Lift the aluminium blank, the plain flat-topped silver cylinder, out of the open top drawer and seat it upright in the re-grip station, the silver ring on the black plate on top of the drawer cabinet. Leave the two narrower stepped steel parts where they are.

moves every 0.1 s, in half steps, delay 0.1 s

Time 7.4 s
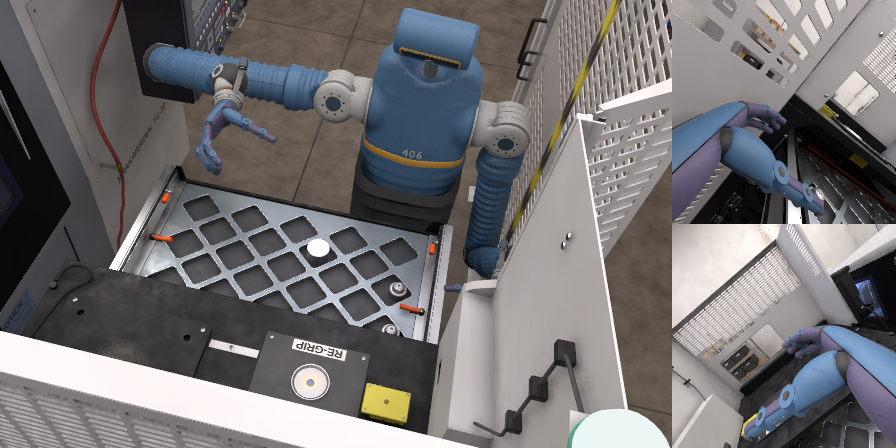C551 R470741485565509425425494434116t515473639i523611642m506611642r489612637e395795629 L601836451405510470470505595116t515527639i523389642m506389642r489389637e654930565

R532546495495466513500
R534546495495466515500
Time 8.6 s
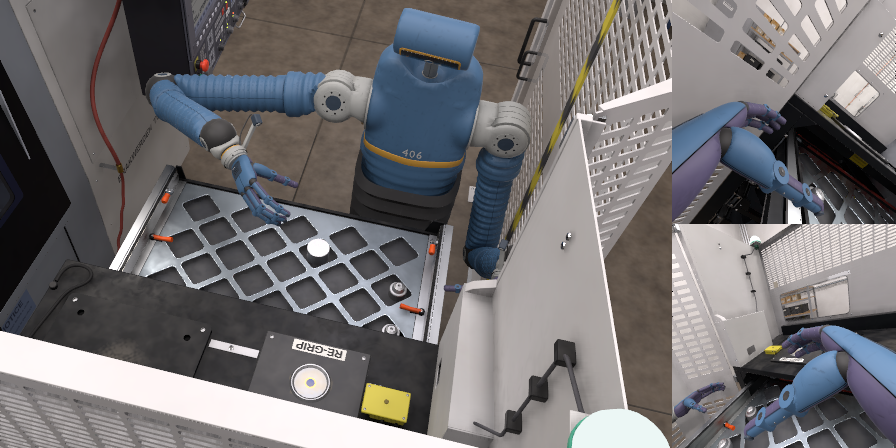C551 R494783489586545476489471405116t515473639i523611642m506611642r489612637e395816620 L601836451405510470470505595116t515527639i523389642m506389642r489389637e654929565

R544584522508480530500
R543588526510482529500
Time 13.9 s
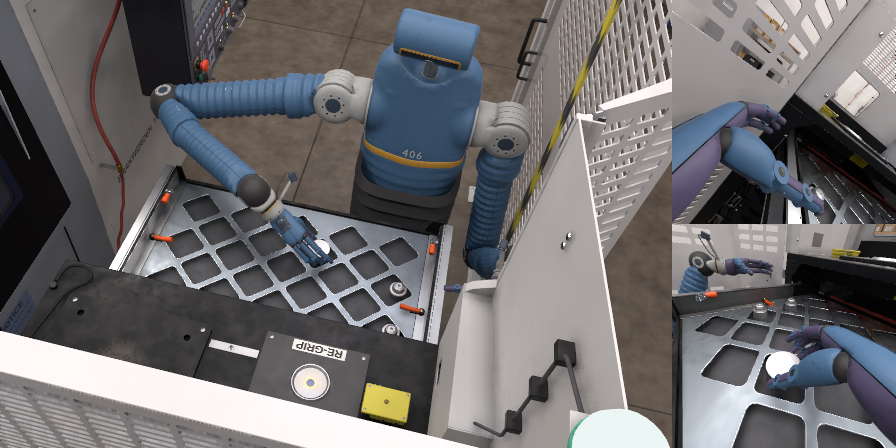C551 R511854515558579522540496408067t510533647i524626637m506604642r489599637e396826620 L601836451405510470470505595116t515527639i523389642m506389642r489389637e654930565

R502448498
R501434494
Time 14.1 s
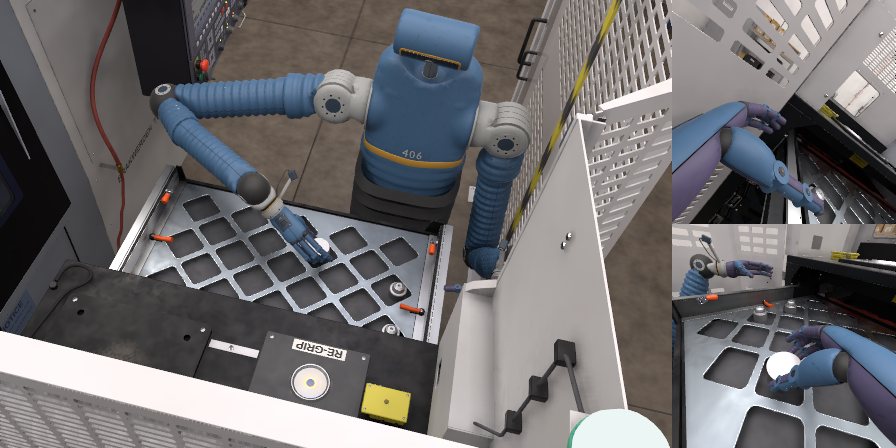C551 R511851515558579522540496408067t507532647i524626637m506604642r489600637e396826620 L601836451405510470470505595116t515527639i523389642m506389642r489389637e654930565

R503430488498500500500
R503438484
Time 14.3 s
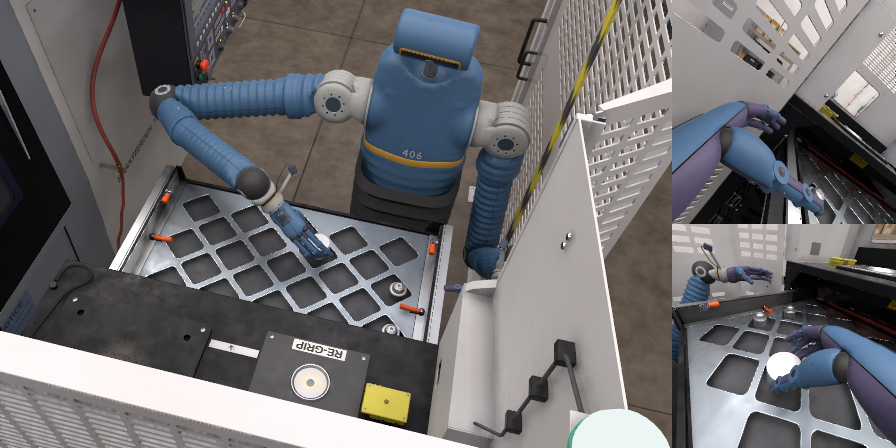C551 R511845514558579522540496408068t507532647i524626637m507604642r489600637e396826618 L601836451405510469470506595116t515527639i523389642m506389642r489389637e654930565

R503462488
hold
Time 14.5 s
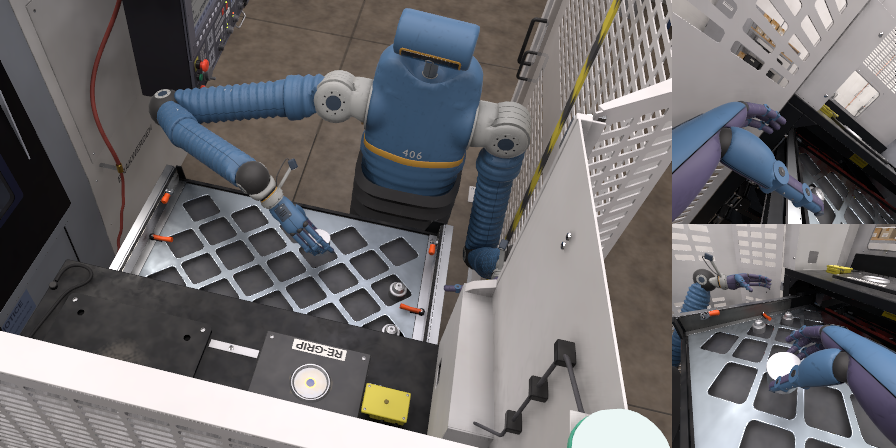C551 R511838512558579522540496408068t507532647i524626637m507603642r489600637e396828614 L601836451405510469470505595116t515527639i523389642m506389642r489389637e654930565

hold
hold
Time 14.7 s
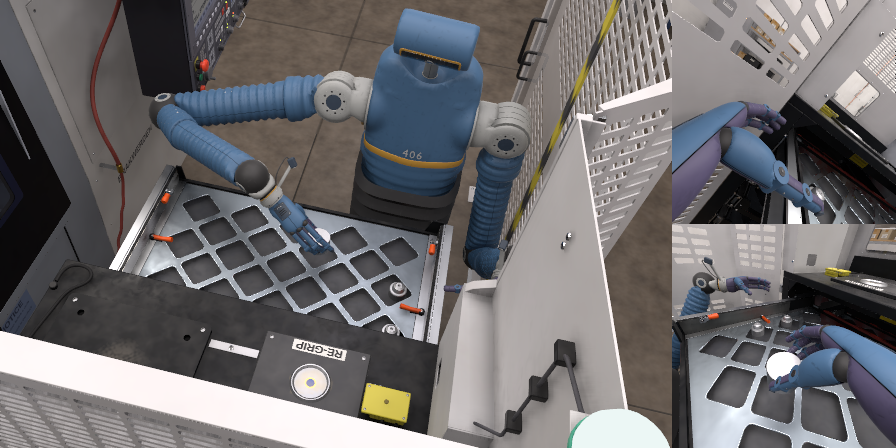C551 R511837512558579522540496408068t507532647i524626637m507603642r489600637e396829613 L601836451405510470470505595116t515527639i523389642m506389642r489389637e654930565

hold
hold
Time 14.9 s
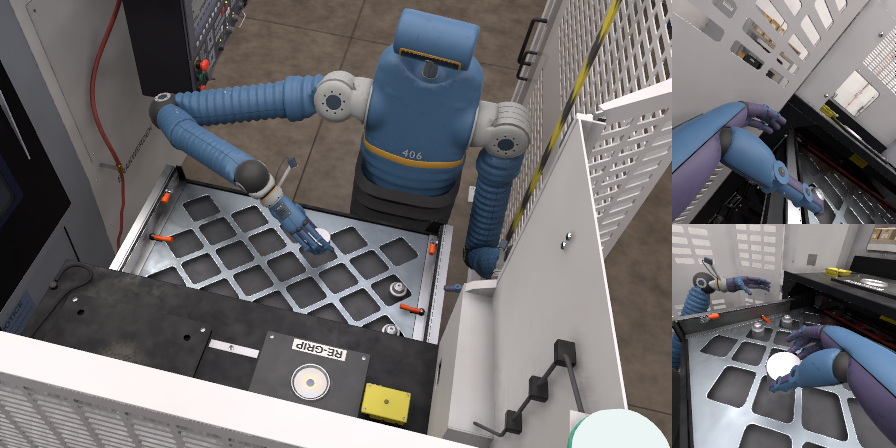C551 R511837512558579522540496408068t507532647i524626637m507603642r489600637e396829613 L601836451405510470470506595116t515527639i523389642m506389642r489389637e654930565

R497472497500504500500
R491446494500508500500
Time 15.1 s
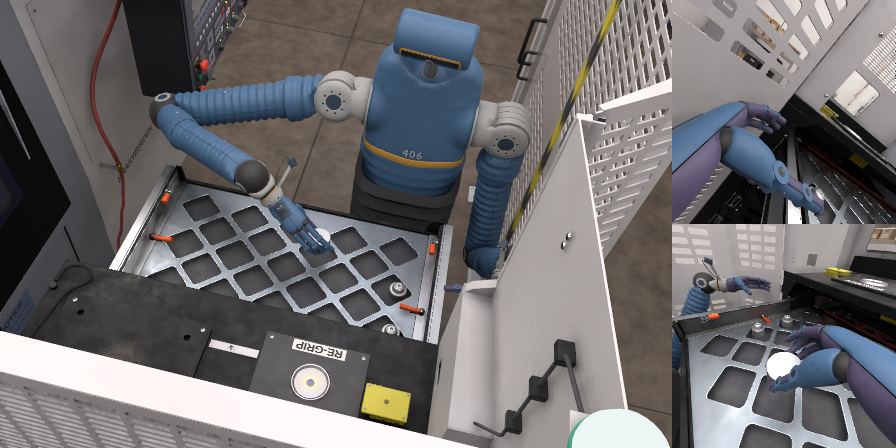C551 R511837512558578522540496408068t507532647i524626637m507603642r489600637e396829613 L601836451405510470470505595116t515527639i523389642m506389642r489389637e654930565

R485422486498514502500
R482410482498520502500
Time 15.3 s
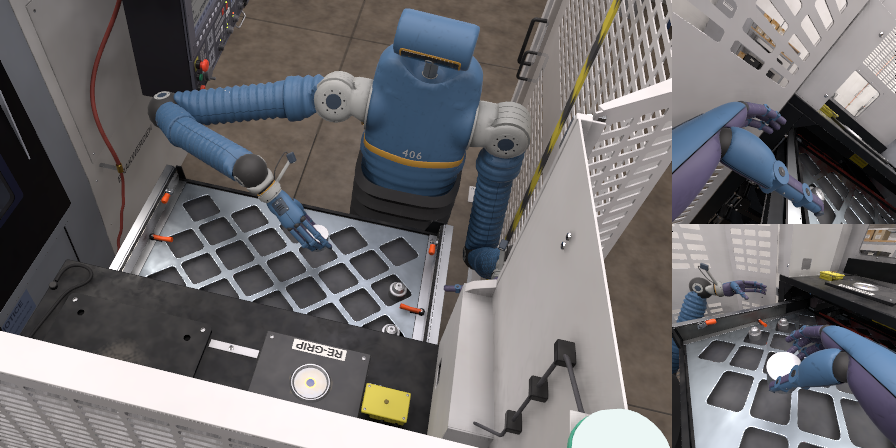C551 R509830511559579520536496407068t507532647i524626637m507603642r489600637e396828613 L601836451405510470470505595116t515527639i523389642m506389642r489389637e654930565

R481402475498524500500
R481400467500526500500
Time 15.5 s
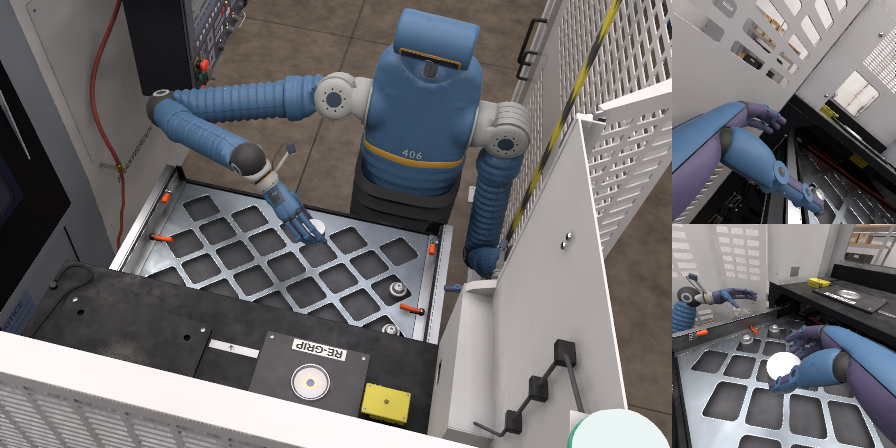C551 R507821508560579514528496404068t507532647i524626637m507603642r489600637e395825611 L601836451405510470470505595116t515527639i523389642m506389642r489389637e654930565

R481402457500528500500
R484406450500528500500
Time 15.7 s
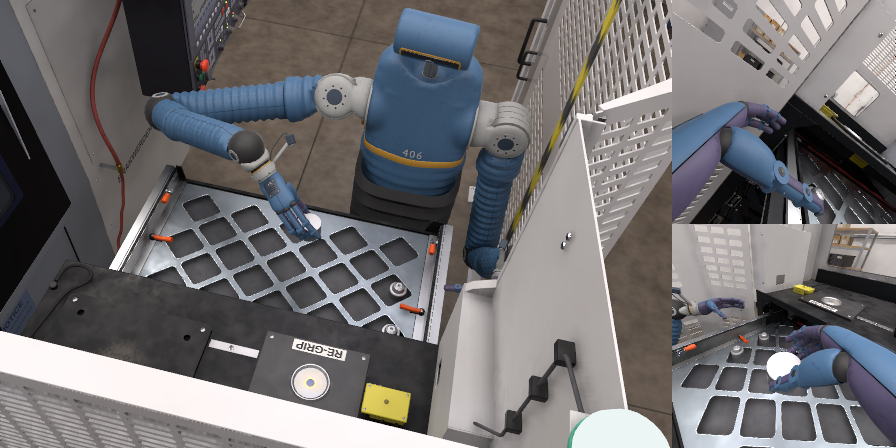C551 R504811504561579508519496402068t507532647i524626637m507603642r489600637e395824607 L601836451405510469470506595116t515527639i523389642m506389642r489389637e654930565

R487412440498528500500
R490420432498530500500
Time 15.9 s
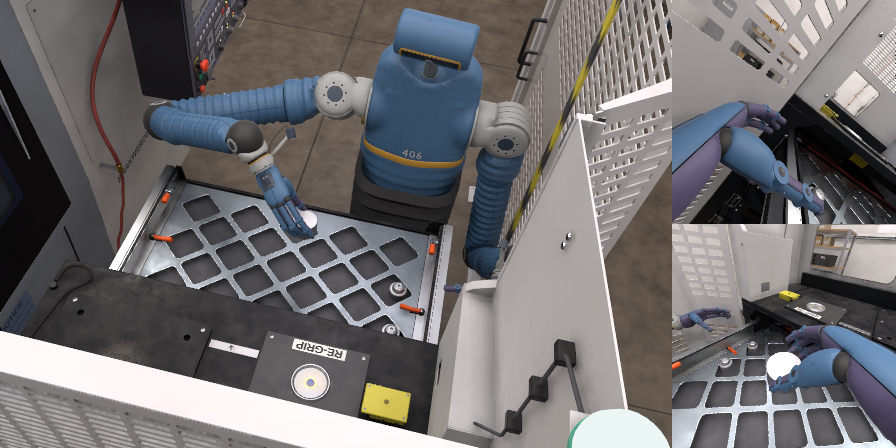C551 R502801497561579502508496400068t507532647i524626637m507603642r489600637e396825598 L601836451405510469470505595116t515527639i523389642m506389642r489389637e654930565

R494432423498532500500
R496444413498532500500
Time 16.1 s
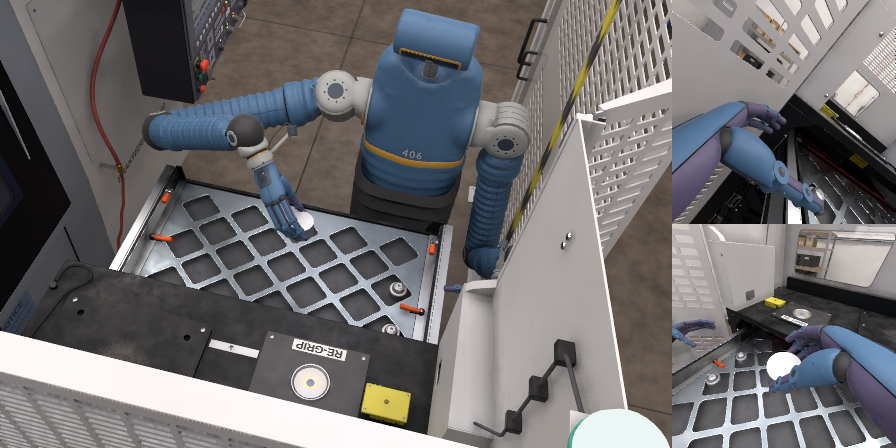C551 R501794489562579495497496400068t507532647i524626637m507603642r489600637e397825588 L601836451405510469470505595116t515527639i523389642m506389642r489389637e654930565

R500458406500532502500
R505470403500532502500
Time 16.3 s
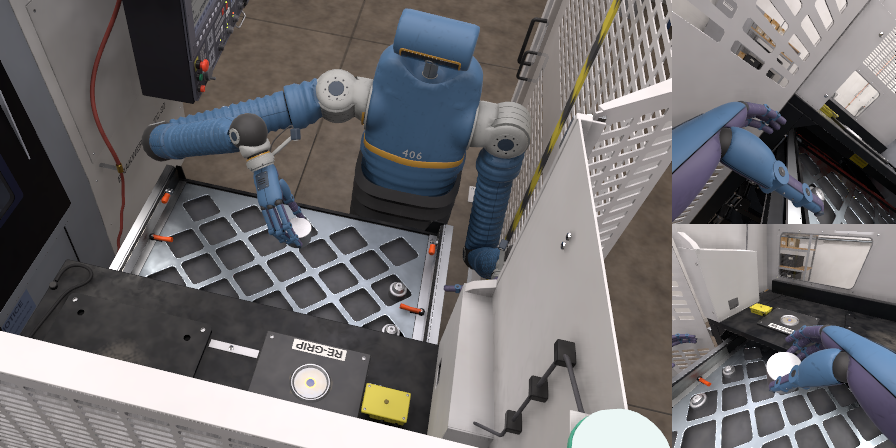C551 R500789479561578488485496401068t507532647i524626637m507603642r489600637e399824577 L601836451405510469470505595116t515527639i523389642m506389642r489389637e654930565

R509482402498534502500
R510490400498534502500
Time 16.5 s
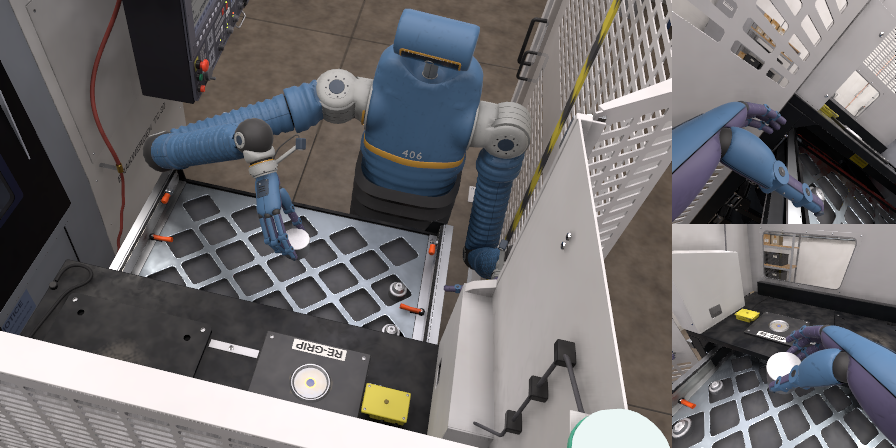C551 R501786468559579481474497404068t506532647i524626637m507603642r489600637e402823565 L601836451405510469470505595116t515527639i523389642m506389642r489389637e654930565

R512498400498534502500
R514504401498536502500
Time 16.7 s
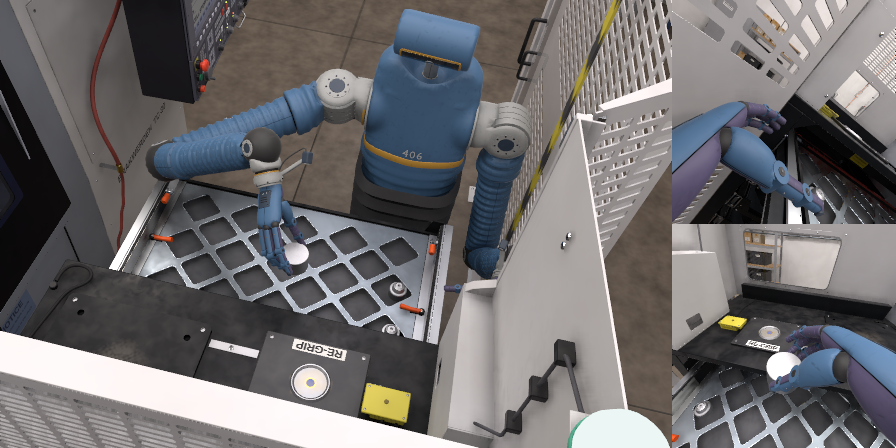C551 R501786456556579474462497408068t506532647i524626637m507603642r489600637e406822556 L601836451405510469470505595116t515527639i523389642m506389642r489389637e654930565

R516510401498536502500
R516514399498536502500
